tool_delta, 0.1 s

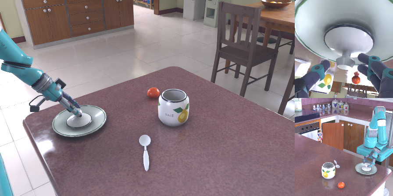R -245 457 678, 58 81 11, -43 18 89, 41, tips 0 -28 122, 10 27 123, -10 27 123. Camera 513, -1 52 85, 100 2 0

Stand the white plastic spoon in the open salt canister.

R500500500500500500546t500472502i500528501m500530501
